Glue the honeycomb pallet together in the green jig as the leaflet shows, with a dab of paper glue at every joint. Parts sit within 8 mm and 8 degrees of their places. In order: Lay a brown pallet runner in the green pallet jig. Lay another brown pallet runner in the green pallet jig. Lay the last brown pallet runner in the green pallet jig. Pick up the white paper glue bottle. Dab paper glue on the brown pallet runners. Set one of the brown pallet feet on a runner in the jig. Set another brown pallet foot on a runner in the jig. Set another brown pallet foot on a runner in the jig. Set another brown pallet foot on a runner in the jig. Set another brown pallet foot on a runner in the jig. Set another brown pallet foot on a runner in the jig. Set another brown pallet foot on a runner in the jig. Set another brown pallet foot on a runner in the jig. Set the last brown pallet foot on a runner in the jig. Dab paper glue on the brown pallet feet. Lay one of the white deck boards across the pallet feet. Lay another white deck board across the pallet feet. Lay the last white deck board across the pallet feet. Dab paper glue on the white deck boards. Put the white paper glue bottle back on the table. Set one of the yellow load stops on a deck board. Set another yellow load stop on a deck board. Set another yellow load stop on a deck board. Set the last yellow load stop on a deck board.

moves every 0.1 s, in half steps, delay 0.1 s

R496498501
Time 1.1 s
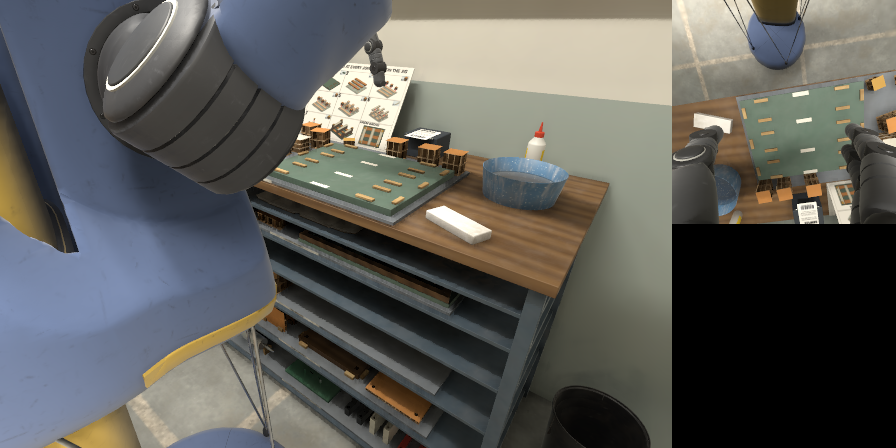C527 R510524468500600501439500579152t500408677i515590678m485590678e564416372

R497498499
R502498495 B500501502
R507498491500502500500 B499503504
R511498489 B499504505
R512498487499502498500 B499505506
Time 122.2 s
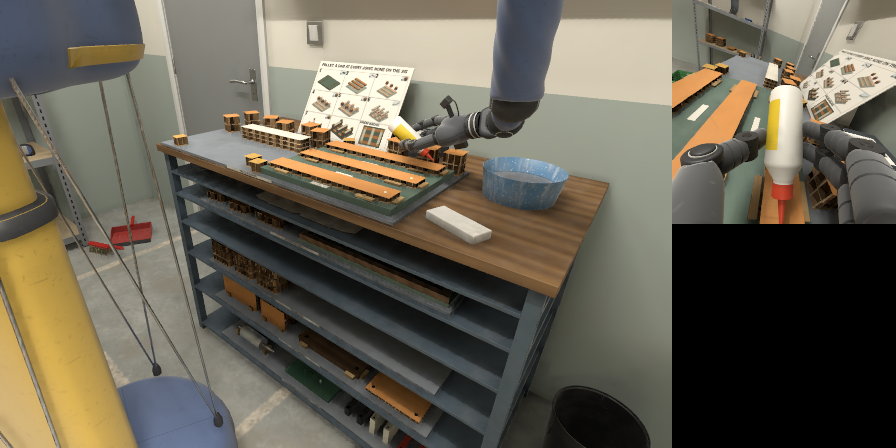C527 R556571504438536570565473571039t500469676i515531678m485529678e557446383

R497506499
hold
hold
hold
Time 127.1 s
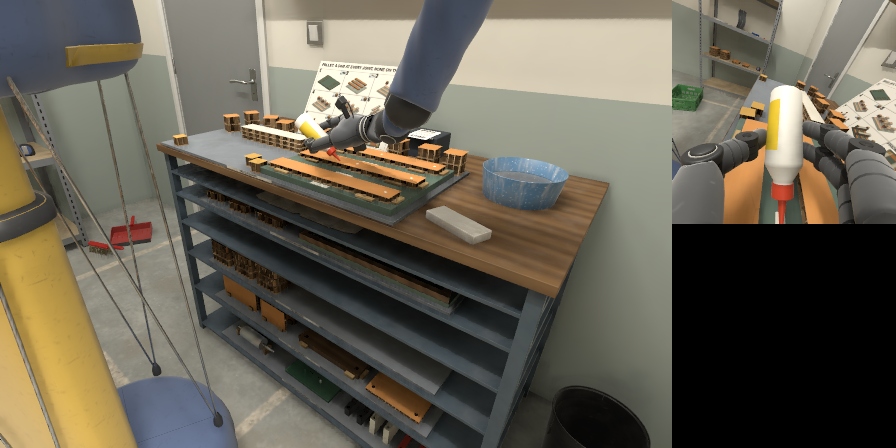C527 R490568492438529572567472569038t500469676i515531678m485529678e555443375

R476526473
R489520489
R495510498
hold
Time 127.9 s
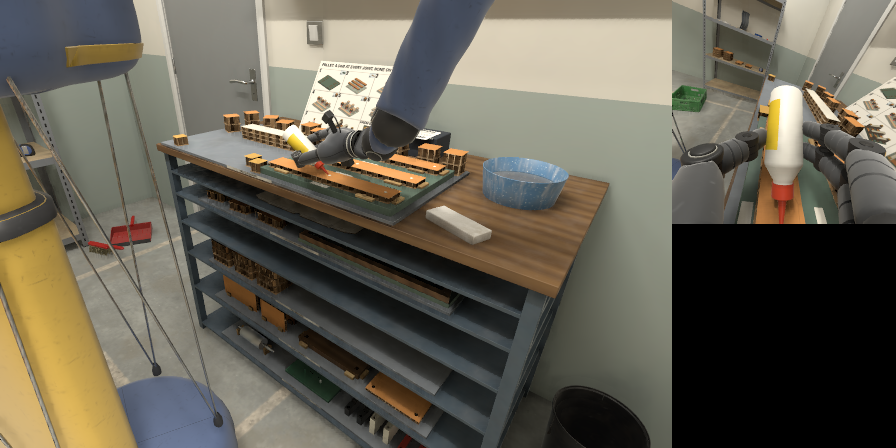C527 R484574485437529572567472569038t500469676i515531678m485529678e555445377

R488466507
R461466531
R431476553
R412486572
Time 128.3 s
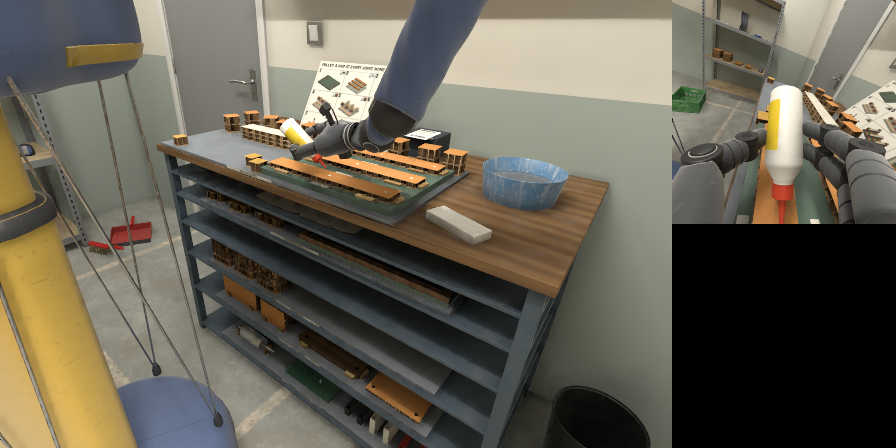C527 R481569488437529572567472569038t500469676i515531678m485529678e555444376

R407494576
R407498576502500499500
R412500570
R427512555e505550573
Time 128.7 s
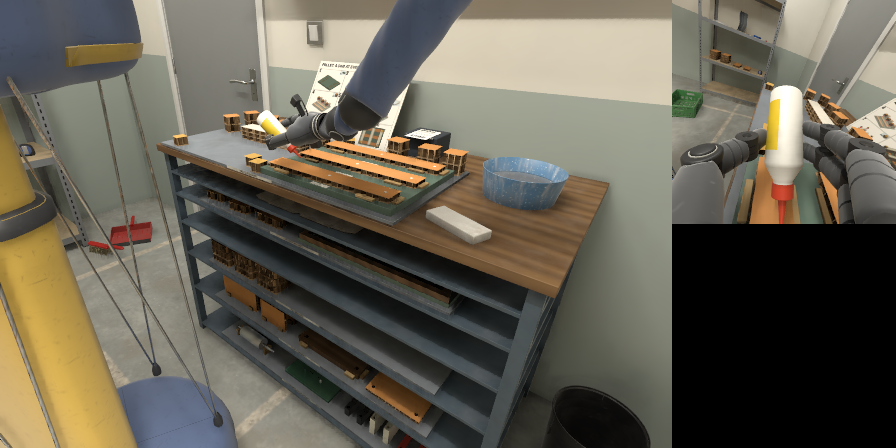C527 R463568504437528572567472569038t500469676i515531678m485529678e557454389

R446522539500500500500
R471524520
R487520505
hold
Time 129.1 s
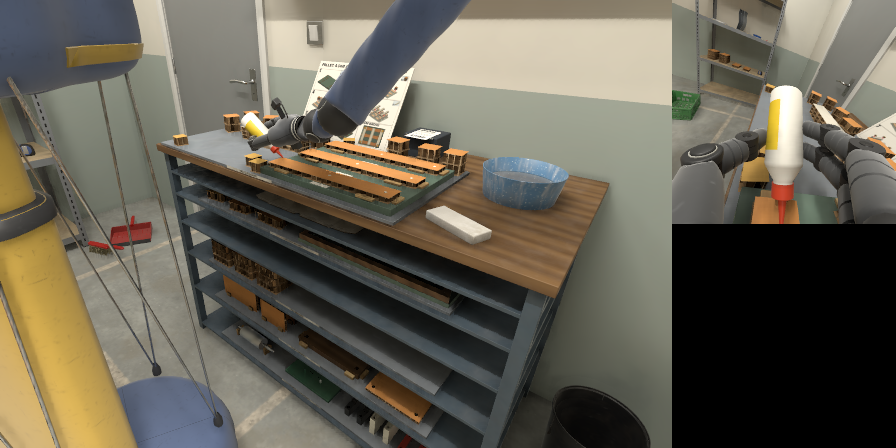C527 R451572513437528572567472569038t500469676i515531678m485529678e558463402

hold
R497498499
hold
hold
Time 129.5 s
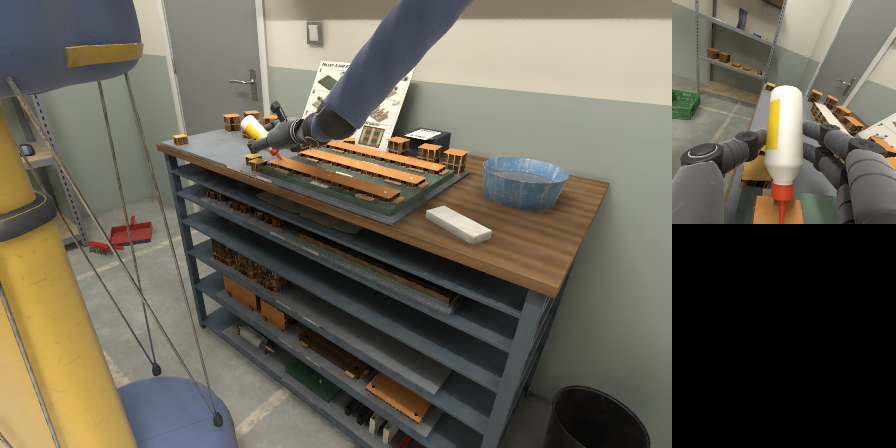C527 R451574513437528572567472569038t500469676i515531678m485529678e558464403

hold
R500480500
R506464509
R529464536
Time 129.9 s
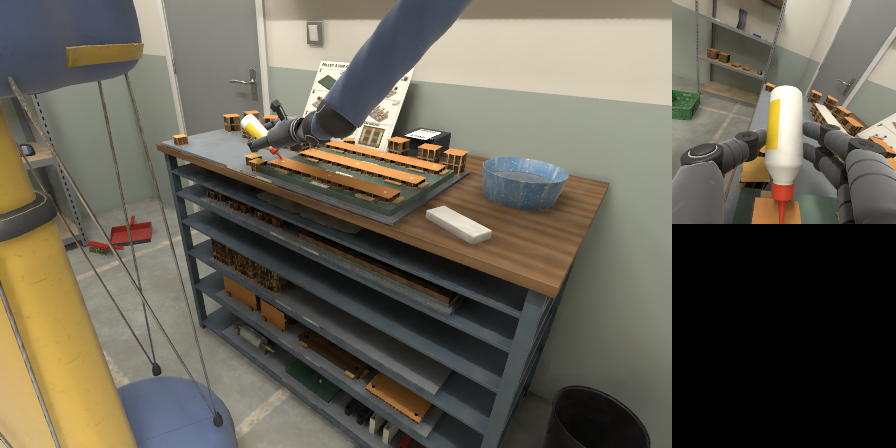C527 R451572513437528572567472569038t500469676i515531678m485529678e558464402

R554476565
R567488583501500502500
R568498585e503500533
R559512571e501508540
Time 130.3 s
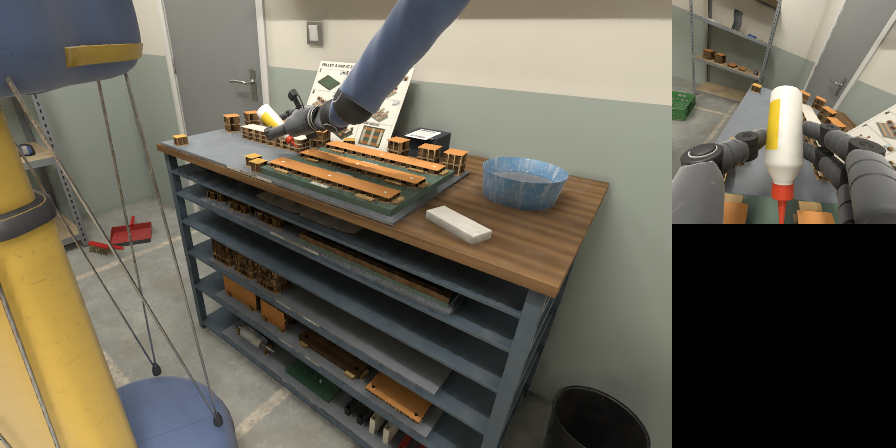C527 R463568527437527573567472569038t500469676i515531678m485529678e558461403

R542522550
R520524524
R505518507
R497510497
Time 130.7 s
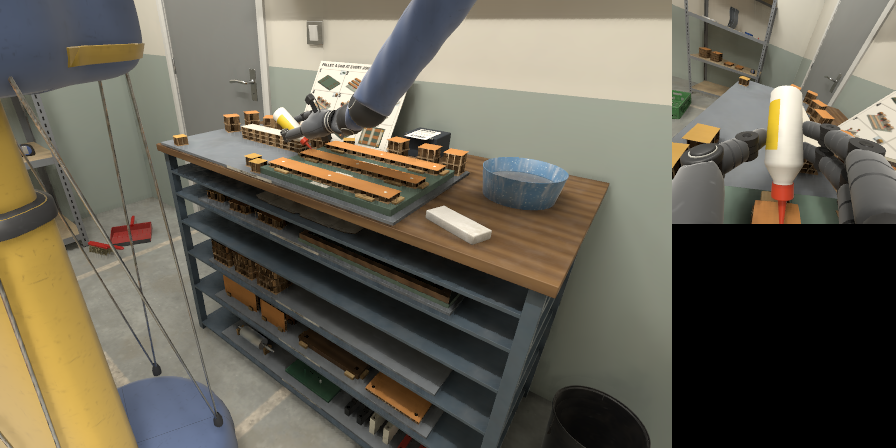C527 R471573536437527572567472569038t500469676i515531678m485529678e558463410

hold
hold
hold
R501480502
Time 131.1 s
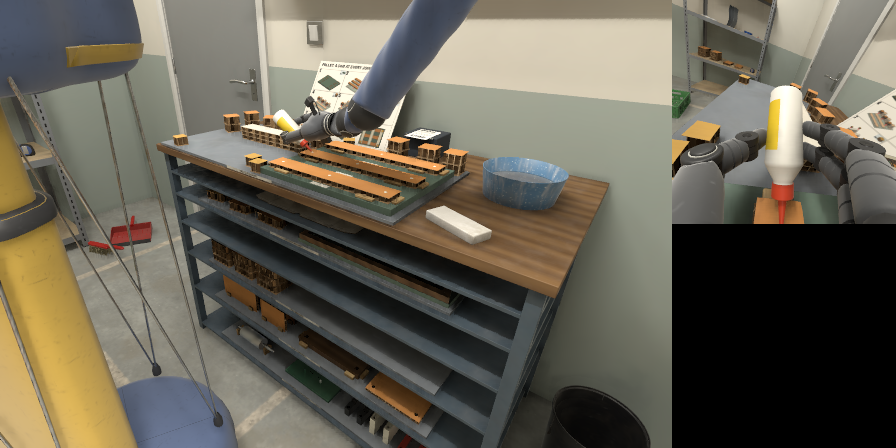C527 R470574536437527573567472569038t500469676i515531678m485529678e558464410

R506464509
R529464536
R551474564
R568486585e500504539
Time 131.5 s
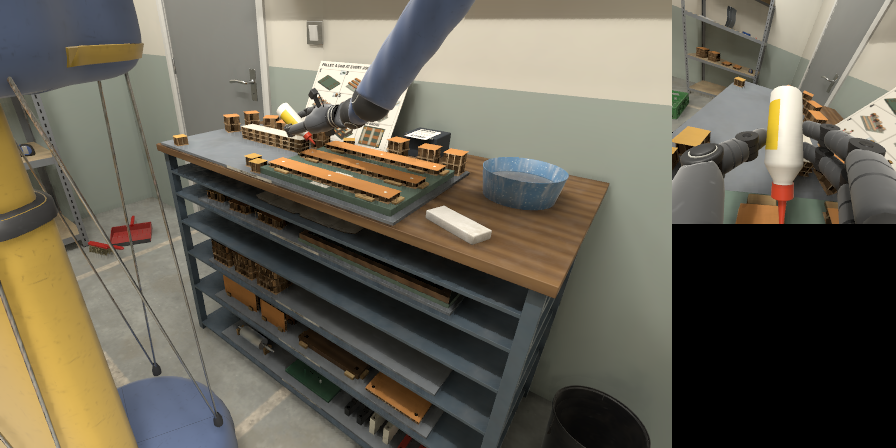C527 R475569541437527573567472568038t500469676i515531678m485529678e558462409

R571498586502500499500e499508552
R557510572502500499500
R539522549
R518524523
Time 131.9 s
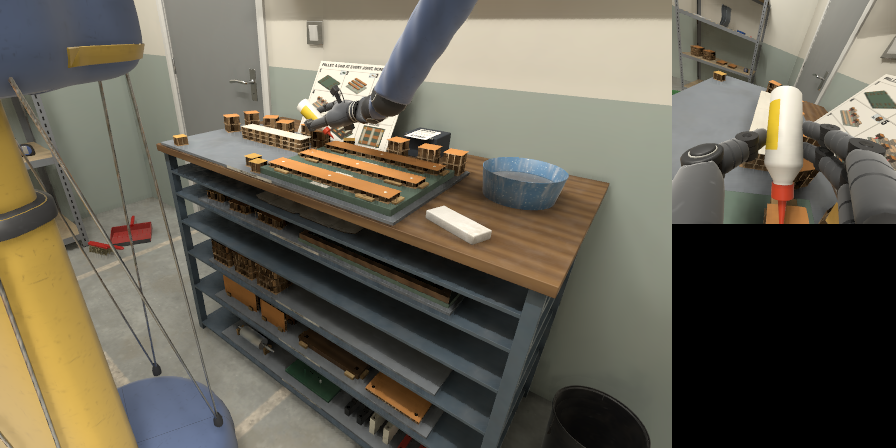C527 R488570558436527572567472569038t500469676i515531678m485529678e558463418

R507518506
R497508499
hold
R497498499
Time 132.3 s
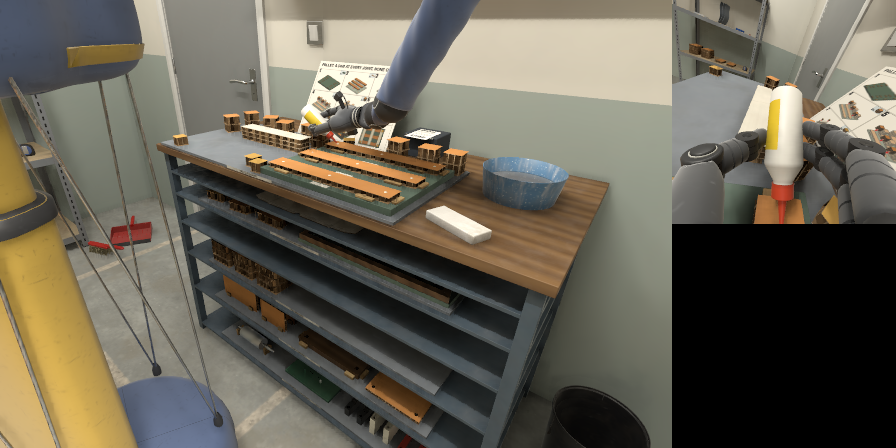C527 R490574560437527573567472569038t500469676i515531678m485529678e557466422

hold
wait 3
R499496496
hold
hold
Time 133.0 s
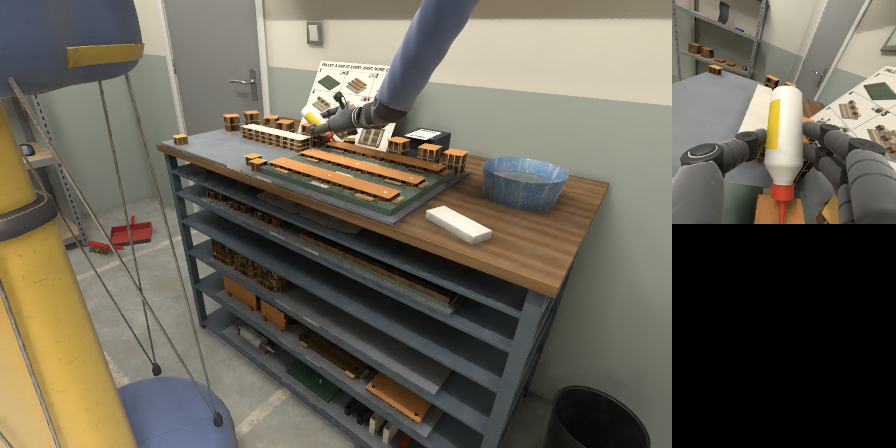C527 R490574560437527573567472568038t500469676i515531678m485529678e557466422

hold
R496476500
R491456499505498496500
R461450500522484474500
R428460503540470450500e503480523
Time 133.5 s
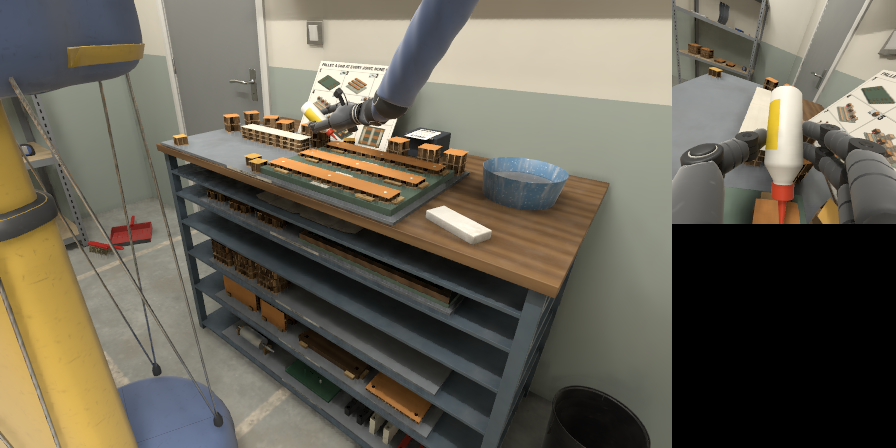C527 R490570560437527573567470568038t500469676i515531678m485529678e558464420

R410476506552460436500e500484543
R407490509557458432500e498490550
R406500507558458434500e495496558
R405500504560456435500e495494558
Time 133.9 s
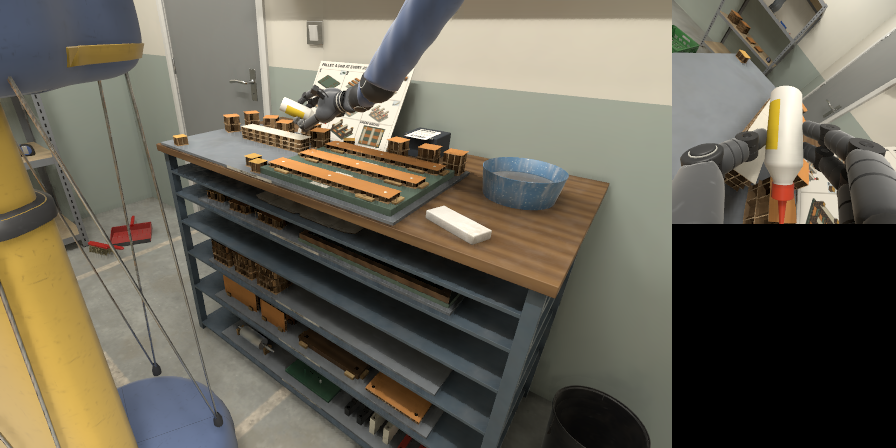C527 R473565561431530566527427563038t500469676i515531678m485529678e558461427

R405500504560454435500e493492563
R403500504563452436500e490488573
R402498507565448437500
R402500507566448439500
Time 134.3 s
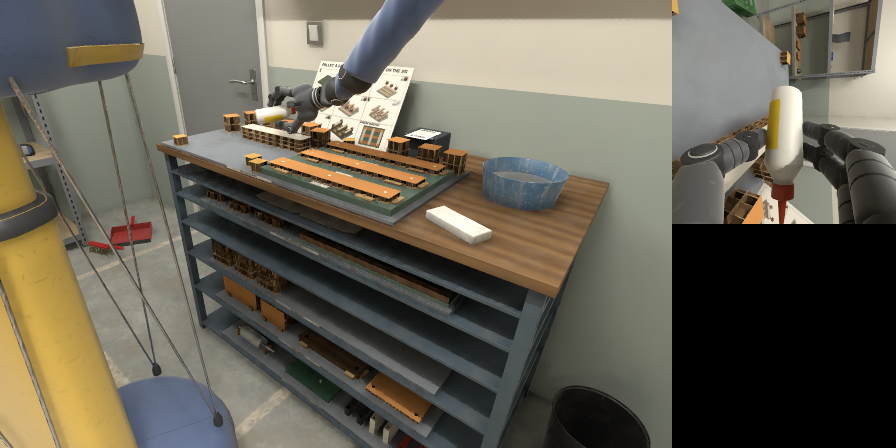C527 R453566562426537557472407524038t500469676i515531678m485529678e557459440

R402500507568448443500e480488585
R401500505568444445500e475482594
R401498505569444447500e470478598
R401500505568444449500
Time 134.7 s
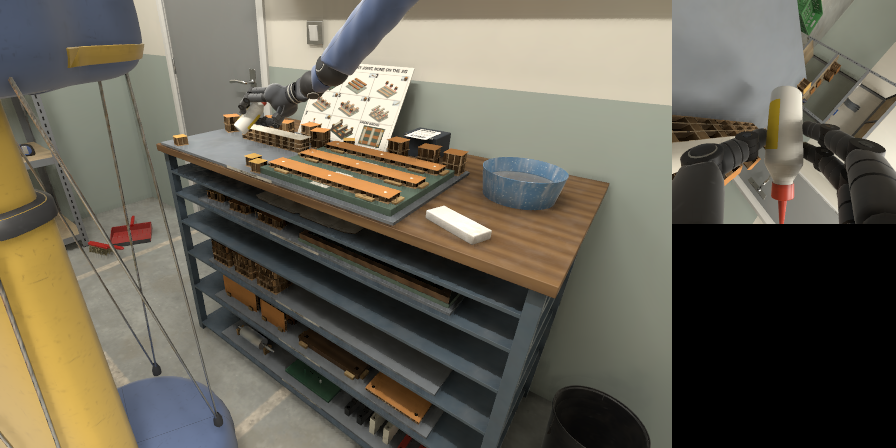C527 R433567563423543547439430463038t500469676i515531678m485529678e552456458

R405506504567442452500e463500586
R409512504564444455500e464514572
R430522502551456465500e475530545
R455530501530474477500e484542519
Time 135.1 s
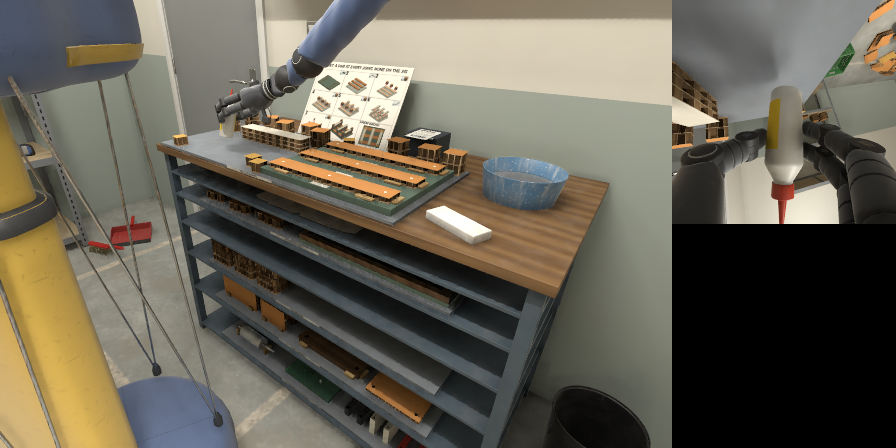C527 R413570564422550537448481417038t500469676i515531678m485529678e545455477

R480526499515488490500e493536503
Re497518499
hold
hold
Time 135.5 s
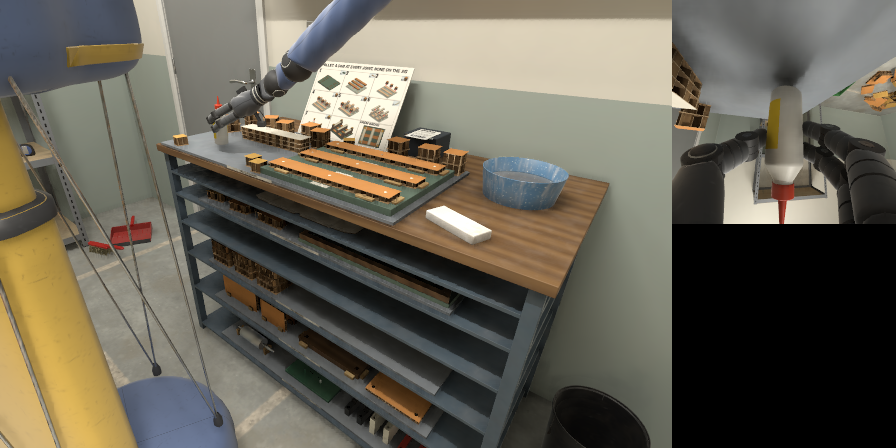C527 R408575565422552535459499409038t500469676i515531678m485529678e542462480

R498510501497500497500
R500522500
R500522500
R501516497499502498500
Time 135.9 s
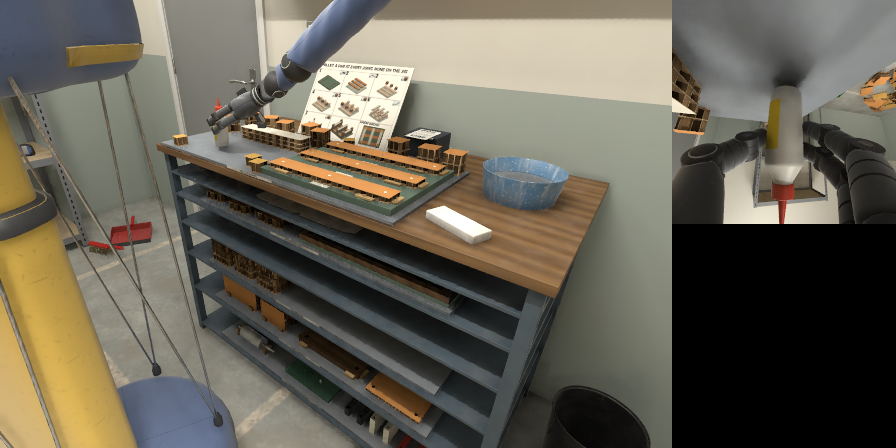C527 R408577565423554534459498409038t500469676i515531678m485529678e542462481

hold
hold
hold
R497498499
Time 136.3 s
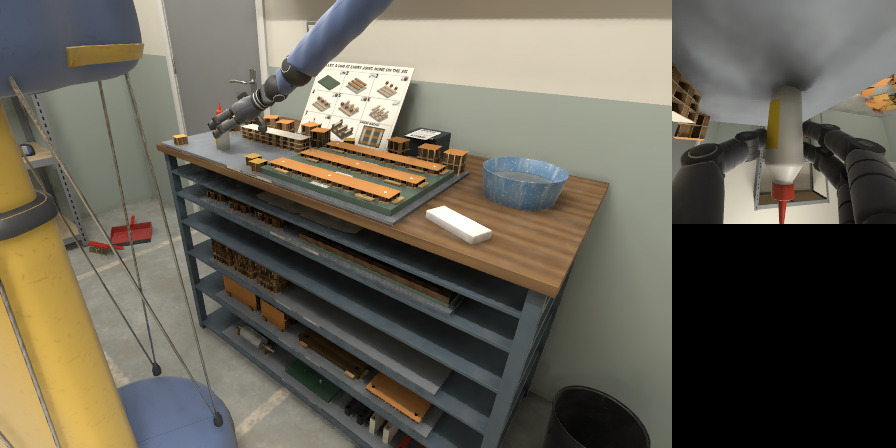C527 R408579565423554535458498409038t500469676i515531678m485529678e541464481

hold
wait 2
R497500499
hold
hold
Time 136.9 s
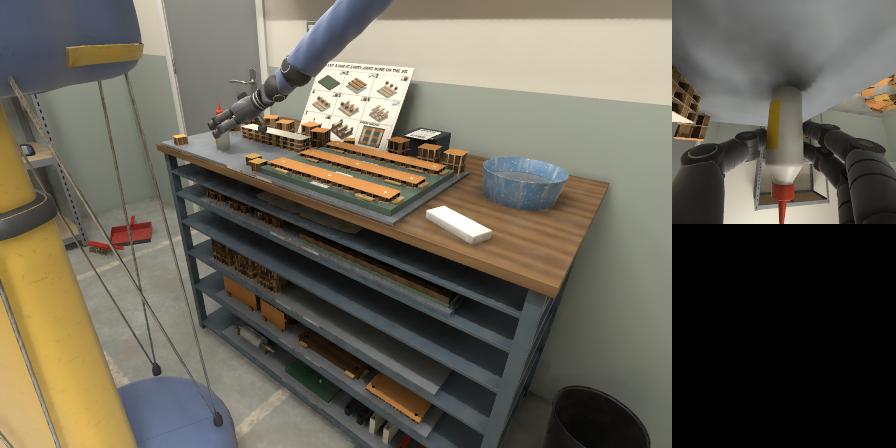C527 R408580565423554535458498409038t500469676i515531678m485529678e541464481

hold
R497498499
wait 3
Rt500509498i500491498m500493498
Rt500502500i500498500m500499500
Rt500499500i500501500m500501500
Rt500498500i500503500m500502500
Rt500497500i500504500m500503500
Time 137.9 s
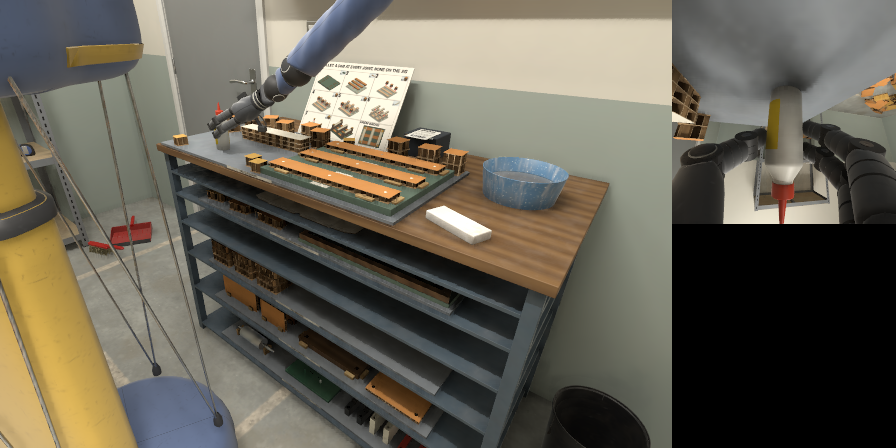C527 R408580565423554535458498409041t500468677i515532678m485530678e541464481

Rt500493500i500506500m500506500
Rt500485500i500514500m500517500
Ri500511500m500514500
Rm500509500
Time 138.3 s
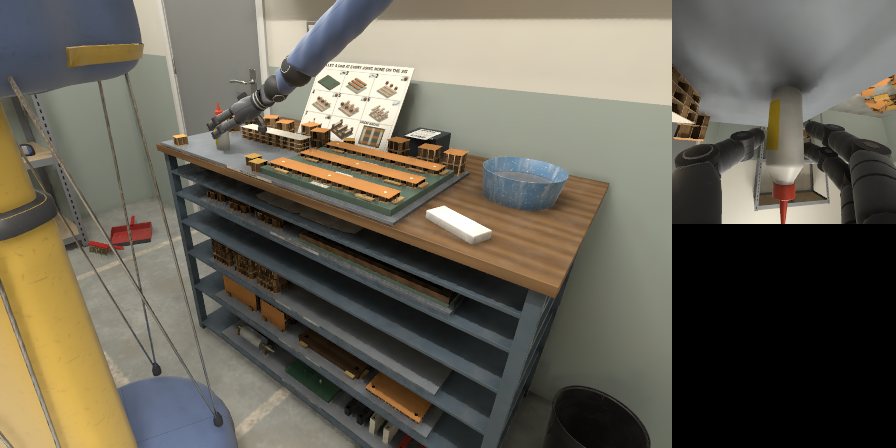C527 R408580565423554535458498409055t500461677i515539678m485537678e541464481

hold
hold
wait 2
R499496498
R503492497
